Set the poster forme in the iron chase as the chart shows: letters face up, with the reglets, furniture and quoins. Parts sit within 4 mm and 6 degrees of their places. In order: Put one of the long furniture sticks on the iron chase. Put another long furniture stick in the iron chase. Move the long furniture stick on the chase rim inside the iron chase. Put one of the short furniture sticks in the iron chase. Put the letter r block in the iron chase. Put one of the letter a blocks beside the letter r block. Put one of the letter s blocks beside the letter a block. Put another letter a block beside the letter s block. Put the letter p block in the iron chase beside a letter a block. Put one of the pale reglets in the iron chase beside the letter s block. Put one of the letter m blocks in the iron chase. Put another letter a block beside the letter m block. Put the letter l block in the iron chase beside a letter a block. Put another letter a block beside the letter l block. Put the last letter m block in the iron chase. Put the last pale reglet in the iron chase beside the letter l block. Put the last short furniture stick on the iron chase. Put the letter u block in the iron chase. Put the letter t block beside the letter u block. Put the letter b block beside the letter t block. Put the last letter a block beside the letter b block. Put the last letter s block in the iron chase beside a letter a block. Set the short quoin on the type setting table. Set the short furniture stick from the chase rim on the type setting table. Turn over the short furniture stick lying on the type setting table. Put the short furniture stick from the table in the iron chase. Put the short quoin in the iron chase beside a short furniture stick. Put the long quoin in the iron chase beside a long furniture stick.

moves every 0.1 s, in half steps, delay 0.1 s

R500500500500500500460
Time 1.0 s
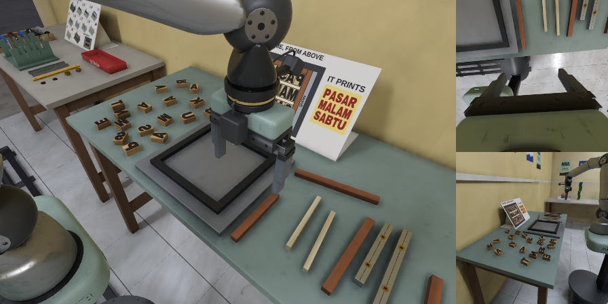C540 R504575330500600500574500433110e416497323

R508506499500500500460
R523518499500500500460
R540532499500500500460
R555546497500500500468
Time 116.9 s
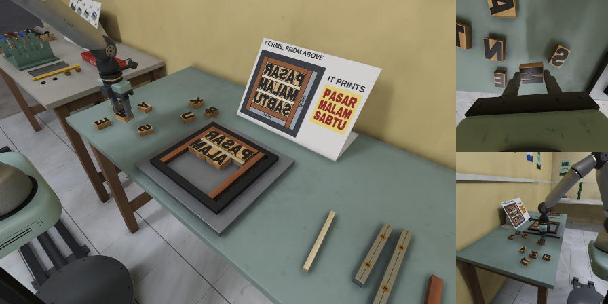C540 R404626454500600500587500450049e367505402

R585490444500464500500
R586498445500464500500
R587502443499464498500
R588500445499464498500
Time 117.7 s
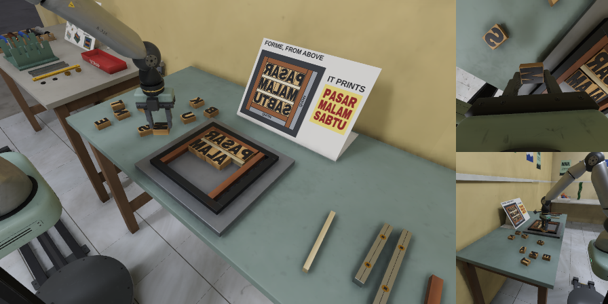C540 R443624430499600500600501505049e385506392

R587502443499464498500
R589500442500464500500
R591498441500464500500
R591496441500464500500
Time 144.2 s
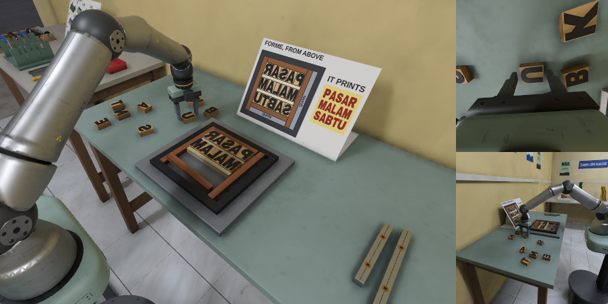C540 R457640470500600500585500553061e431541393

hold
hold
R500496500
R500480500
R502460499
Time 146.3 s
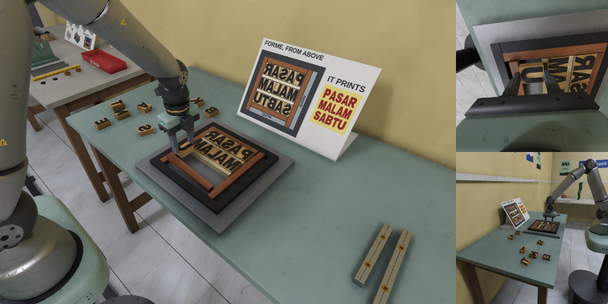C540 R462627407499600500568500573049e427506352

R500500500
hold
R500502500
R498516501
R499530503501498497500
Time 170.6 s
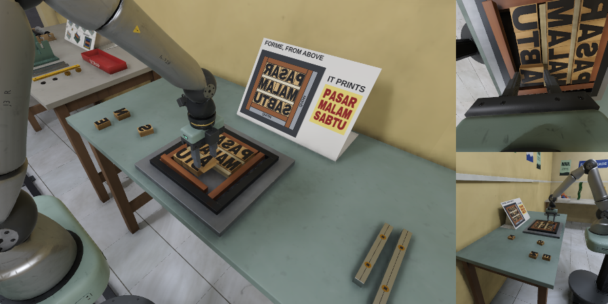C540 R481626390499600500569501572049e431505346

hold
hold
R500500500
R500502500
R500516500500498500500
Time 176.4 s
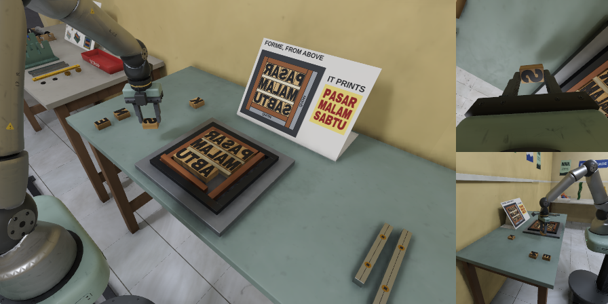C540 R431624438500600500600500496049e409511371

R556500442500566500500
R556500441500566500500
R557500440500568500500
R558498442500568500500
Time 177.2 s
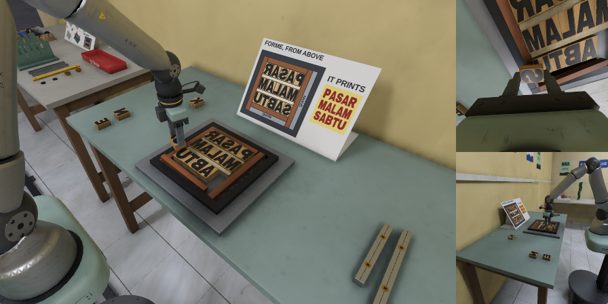C540 R458624412499600501545501411049e413506361

R560498441499568498500
R558500442499566498500
R558502442500566500500e510506504
R558502442500566500500e514508507
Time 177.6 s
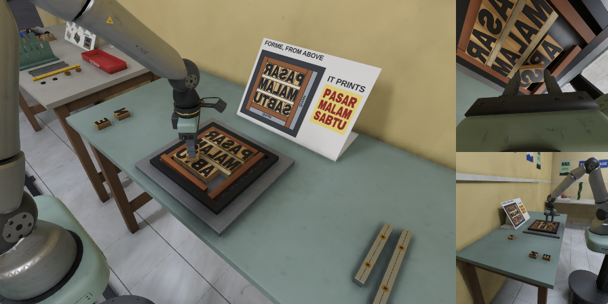C540 R472624399500600501494501400049e416506359

R557500444498566501500
R554502448500562500500
R546508453500554500500
R532512463499542498500
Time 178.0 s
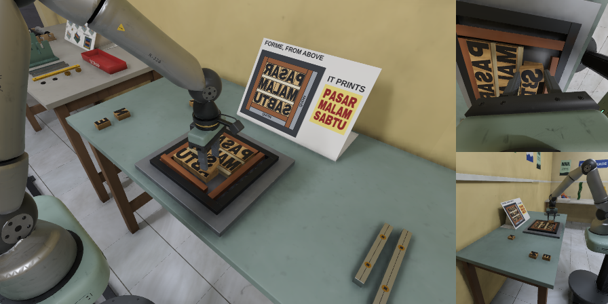C540 R484625387500600501447501415049e420508361

R522514476499530498500
R511510489500514500500
hold
R500498500500500500500
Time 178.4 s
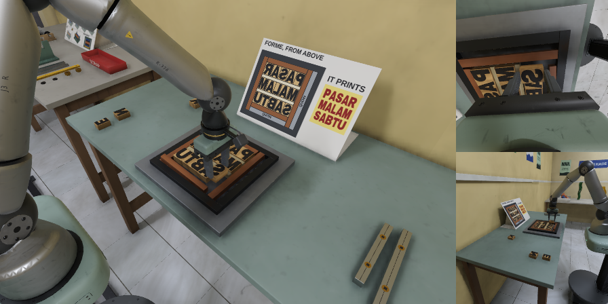C540 R488627383500600501432501426049e423509363

hold
R501502502
R499510503
R497520503
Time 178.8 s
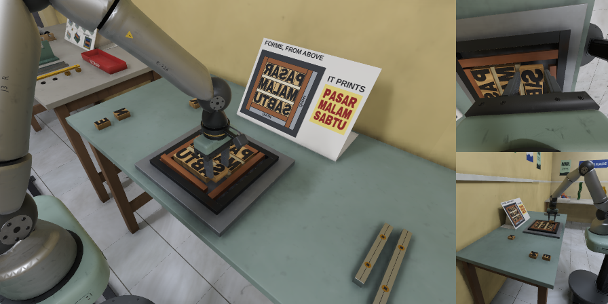C540 R488628383500600501432501426049e423509363

R495526504
R495528504
R497518503
R497506503501500502515
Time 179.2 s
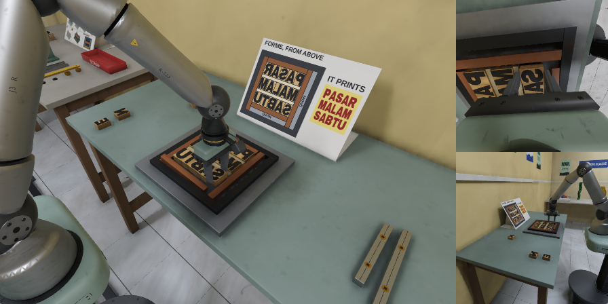C540 R488633384500600500432501427049e425511365

R497500503501500502504
hold
hold
R500496500
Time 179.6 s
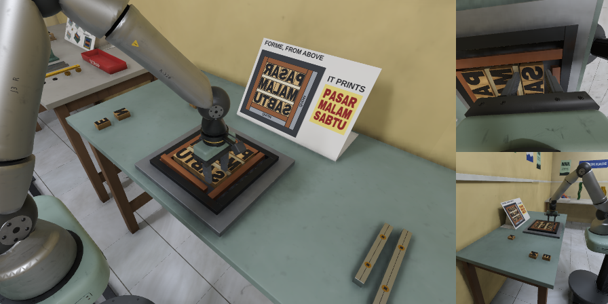C540 R487633384500600501432500426053e425512366

R500480500
R504464498
R526468485500488500500
R552482468500474500500
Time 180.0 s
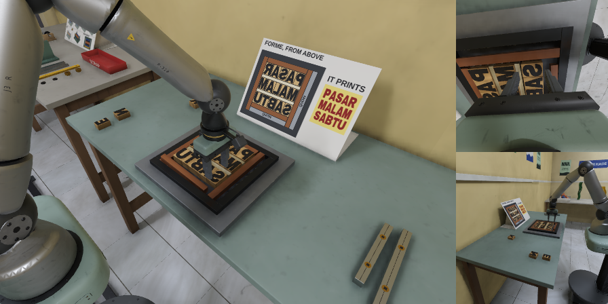C540 R488628384500600501433500425053e424510364

R574496453500464500500
R586500445500458500479
R595502442500454500500
R595502442500454500500
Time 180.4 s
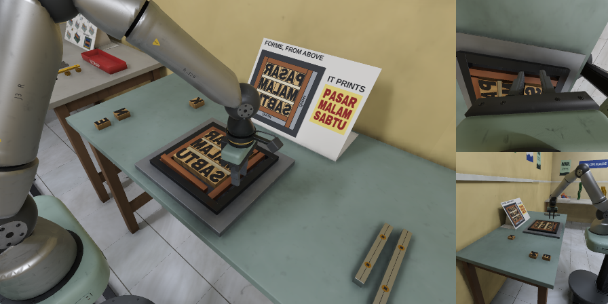C540 R506627373499600501458500409032e434512360

R595500442502454499500
R595498442501454497500
R595500442499456498500
R593502442500456500500
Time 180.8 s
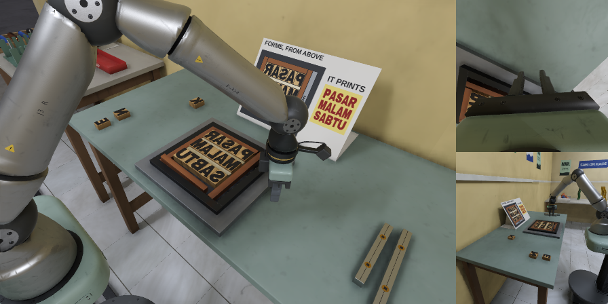C540 R527627360499600501492501400032e450519355

R593502442502454499500e565546469
R591502443501454497500e563548468
R592504445499454498500
R597504441499456498500
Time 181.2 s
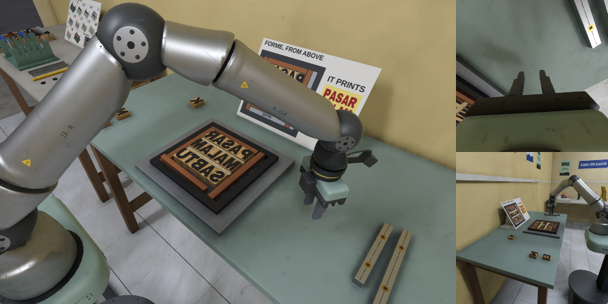C540 R548627347499600501528501404032e465529348

R597504441500456500500
R592506445500454500500
R585514448501458497500
R575520456501464497500
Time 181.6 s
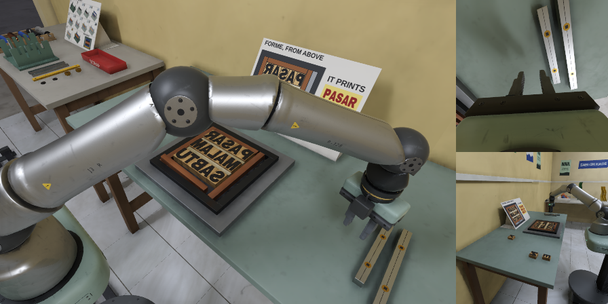C540 R569629335498600500559501419032e480546337

R551526471499472498500
R528530484499480498500
R513518495501490497500
hold
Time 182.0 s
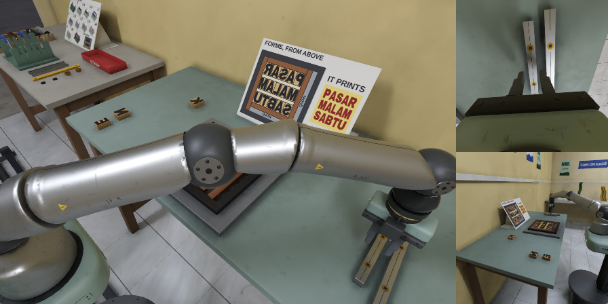C540 R579634329499600500573501432032e489565329

R500500500500500500500
hold
hold
R503512503500502500500
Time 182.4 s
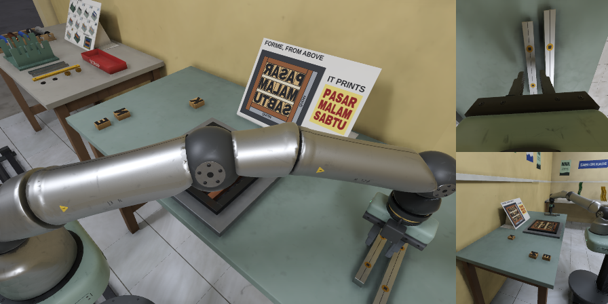C540 R579635329499600500574501432032e490566328

R505524507
R504528505499502498500
R501520502
R500512500500500500500
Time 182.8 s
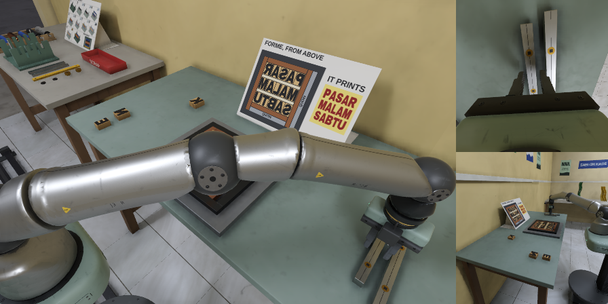C540 R580639329500600500573500431032e490568328

R501506502
hold
R500498500500500500477
hold
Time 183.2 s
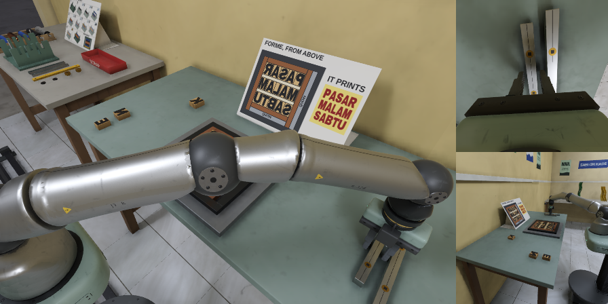C540 R580640330500600500573500432031e490569329

R500500500
hold
R500498500
R500480500
R500460500
R491446504
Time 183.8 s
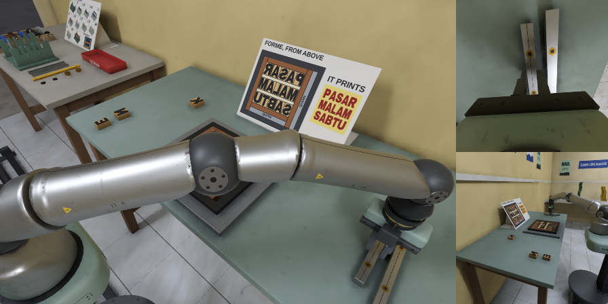C540 R580639330499600500573501432020e490568329

R478442509500496500500
R454442521497484503500
R433454532496472506500
R421470539496468506500
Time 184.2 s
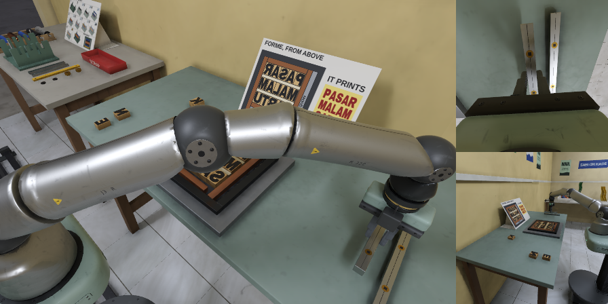C540 R574627332499600499577501436020e486555331

R417482540496468506500
R415490541496468506500
R415494541495466509500
R417496540495466509500e453450528
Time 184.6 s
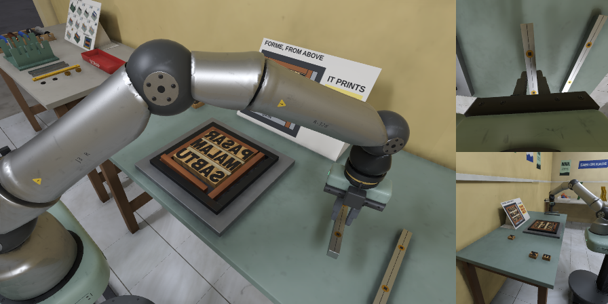C540 R556623341495600496590502457020e473535338

R420498541497468508500e454456525
R418498542497468510500
R415498541497468510500
R415498541499468509500
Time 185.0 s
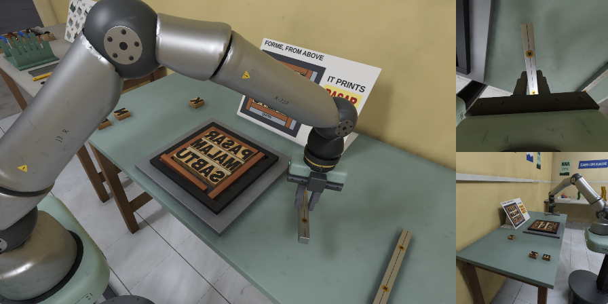C540 R538623350491599491598507481020e462525343

R415498541499468509500
R415498541497468510500
R413496542497468510500
R414494544500468511500
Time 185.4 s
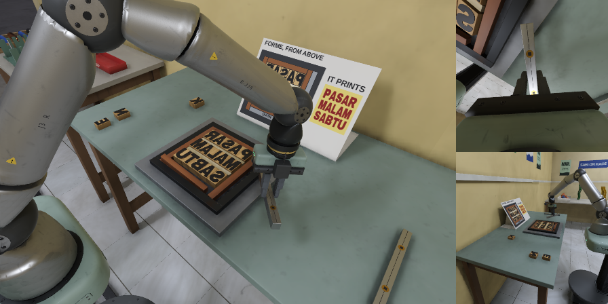C540 R518623359487598487599514507020e452517345

R414496544500468511500
R416500543500468511500
R419502540500468511500
R420500541501470513500
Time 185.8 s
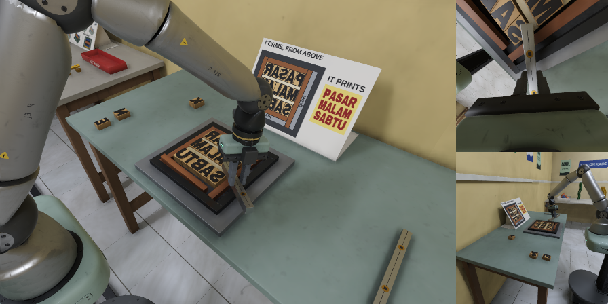C540 R499623368484597483593521531020e444511346

R418498542501470513500
R417498545501468513500
R418500542501468513500
R426506537500472511500
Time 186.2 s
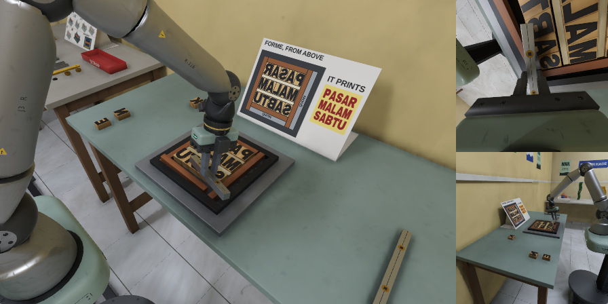C540 R480624377480596479580529553020e437509348

R435512531502476510500
R454520521502482510500
R472522511500486506500
R490514506
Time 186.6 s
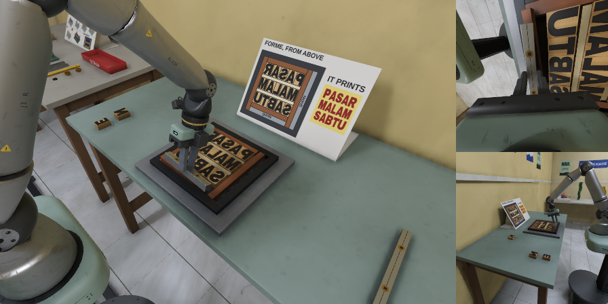C540 R466627384477594475566534567020e435509351

R496504502
hold
hold
hold
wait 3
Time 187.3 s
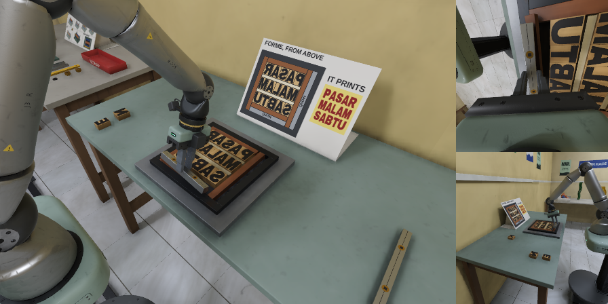C540 R465628385476594475563534569020e435509351

hold
R500506500
R501514497493498494500
R503522497488494487500
R503526497489496489500
R504528498
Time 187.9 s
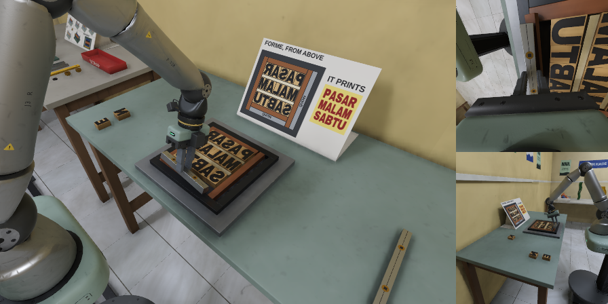C540 R465628385481594470563535569020e435509353

R509526505504502494500
R514524514511502489500
R513524516514502486500
R507524512515502485500
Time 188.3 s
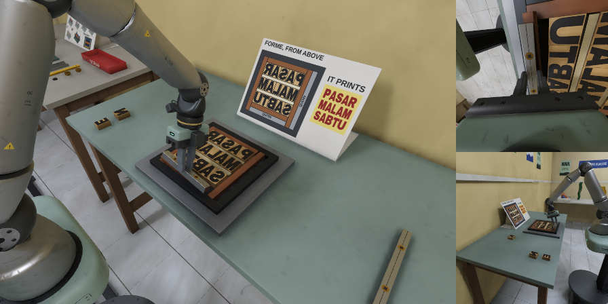C540 R466629386485594471564532570020e434510354

R499522503516498487500
R493524494515498489500
R493528494516498487500
R493532494518498486500
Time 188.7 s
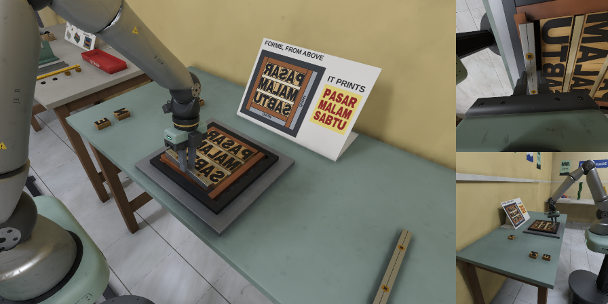C540 R467630387495598482567516572020e430506350

R493534494514498488500
R493536494510498492500
hold
R494532496501496502500
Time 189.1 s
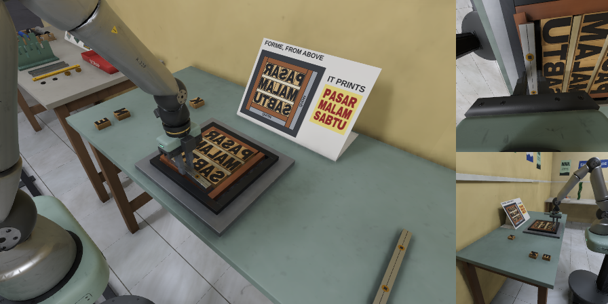C540 R466630387506600494569500573020e425503346

hold
hold
R497488497499498503500
R494452500
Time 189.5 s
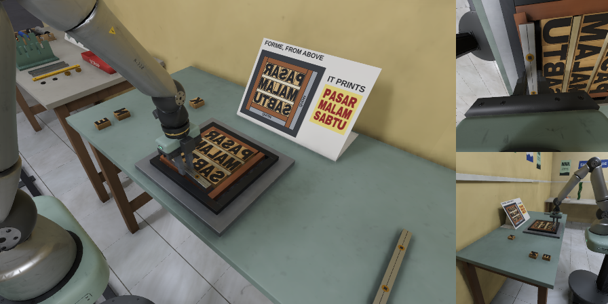C540 R466631387507600495568499573020e425503345

R482446520499502498500
R462470539498502496500
R446490559498500496500
R432494567
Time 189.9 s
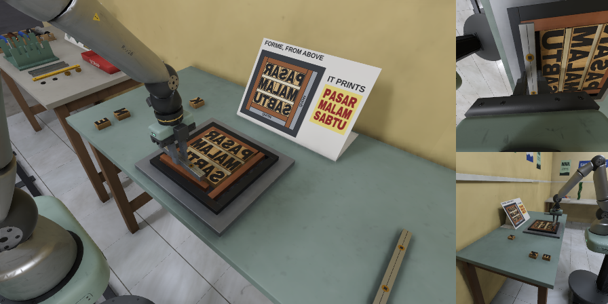C540 R461623391507600494568500573020e419501342

R429496570499500498500
R429498570498500496500
R431500569
R433500568497500499500e484512545
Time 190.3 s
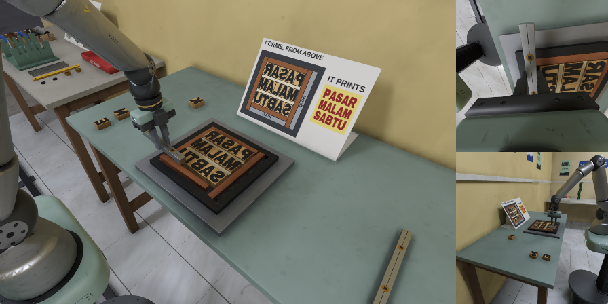C540 R446622406509599493568499573020e416502349

R433502568497500497500
R429508570
R429514570499500498500
R433520568499500498500
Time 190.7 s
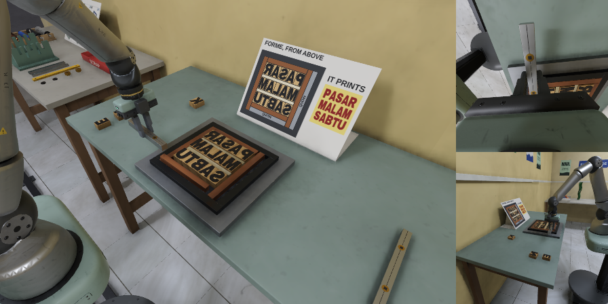C540 R430623421511599491568499573020e412505360

R437536563498500496500
R448550552
R467554535499500498500
R483548518
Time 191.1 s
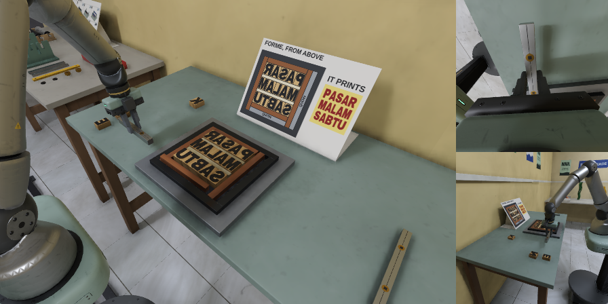C540 R416631435513599489569499573020e409513374

R494528507
hold
hold
hold
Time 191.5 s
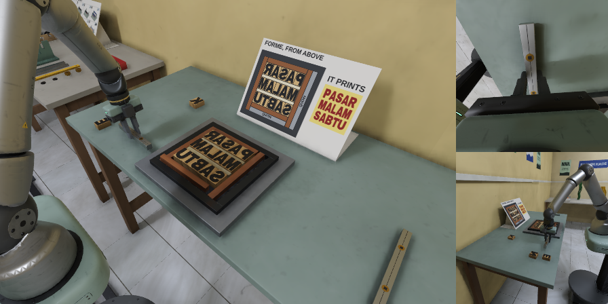C540 R414638438514598489569498573020e408517379

hold
R500510500
R500522500
R501518502
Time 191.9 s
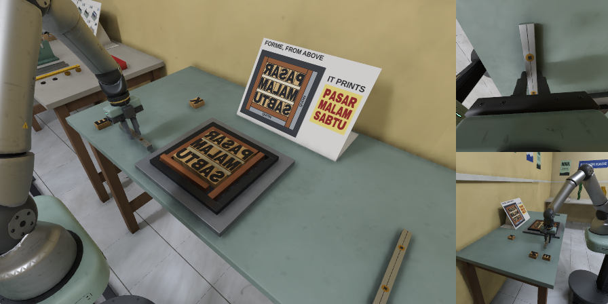C540 R414640438514598489569498573020e408517380

R501510502500500500514
R500502500500500500512
hold
hold
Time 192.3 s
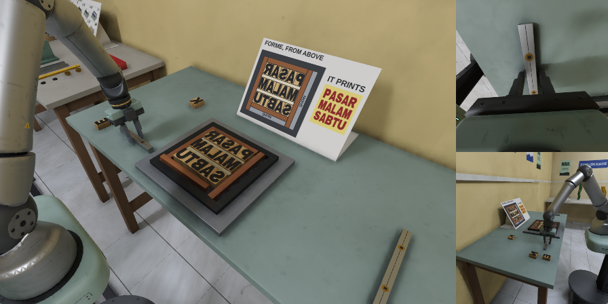C540 R414642438514598489569499573032e408519381

R500502500
hold
hold
hold
R500472500
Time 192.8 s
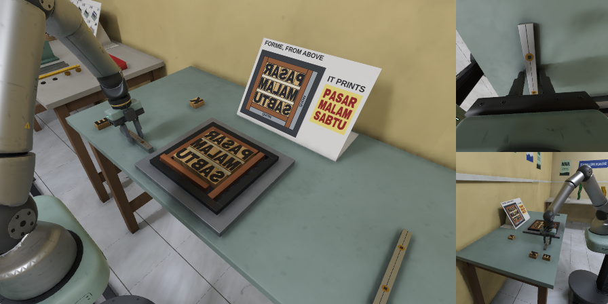C540 R414642438514598489569499573032e408519381

R502446499
R510442492501500502500
R518452482502500506500
R537462459505500507500
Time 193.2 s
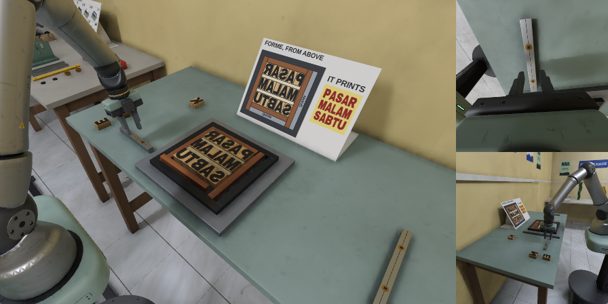C540 R416632437512599490569499573032e409515376

R555472443507500506468
R562486436506498508500
R563496433506498508500
R564500435505500507500
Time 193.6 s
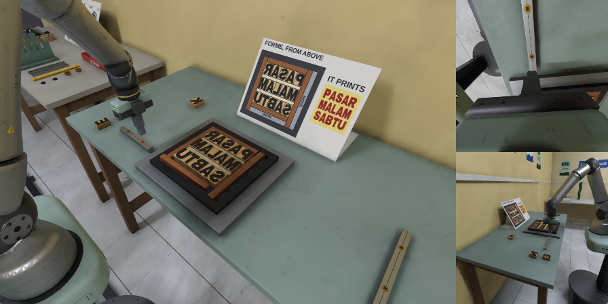C540 R428627424507600495568500573000e414507363

R563500437505500507500
R558504442505500507500
R550506447502500506500
R538508461502498504500
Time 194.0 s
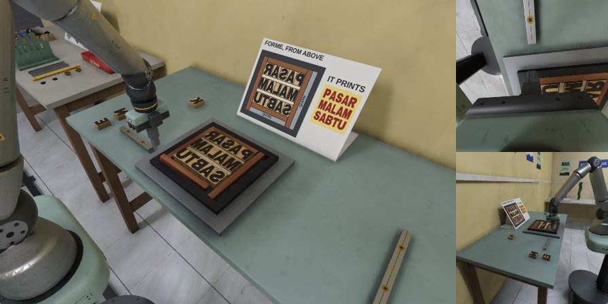C540 R441627410501600499568500573000e419504353

R528508473503498503500
R515504485501500502500
hold
hold
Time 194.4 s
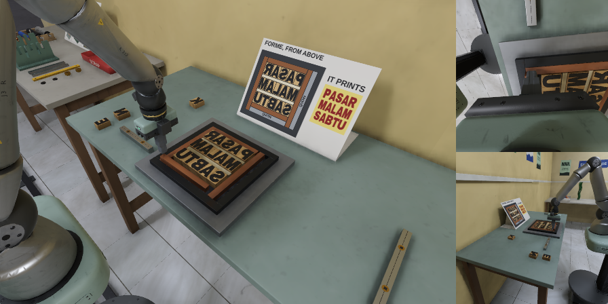C540 R447628405499600500567501574000e421503349

hold
R511492491501500502526
R523486478503498503500
R539490463504496505500
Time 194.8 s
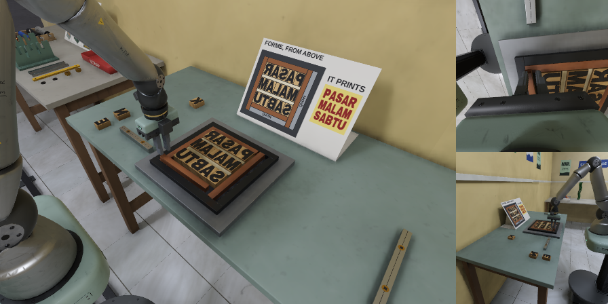C540 R448627404499600500567501574026e422503349

R549496452505494507500
R555500445505494507500
R555500445507496506500
R544504458504496505500
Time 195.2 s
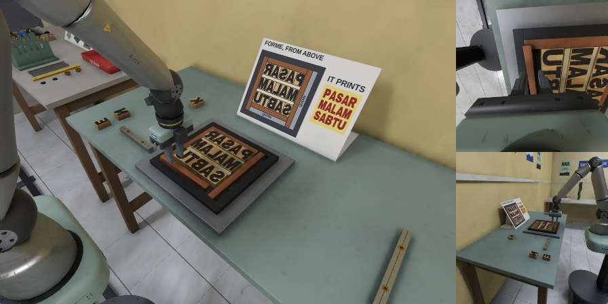C540 R459626393494600504564501577026e425502342

R529504471
R515502485501498502500
hold
hold
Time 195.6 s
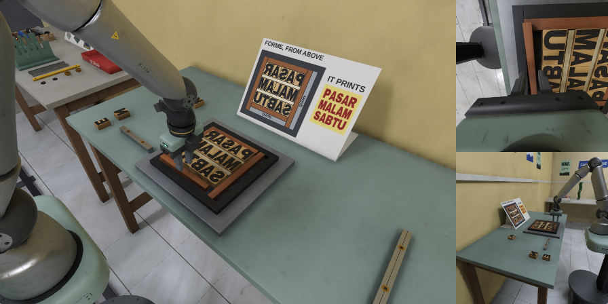C540 R465627388491599506562501578026e428502339

hold
hold
R496506502499500498500
R493512503
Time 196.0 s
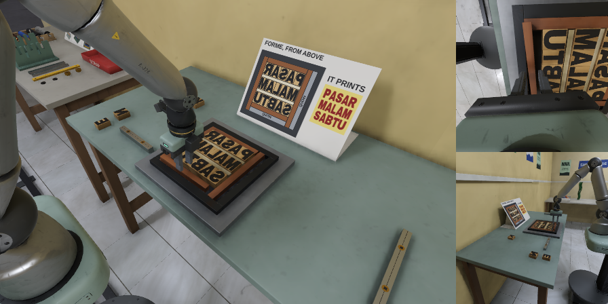C540 R465627388492599506562501578026e428502339

R494526502
R498536501
R500526500
hold
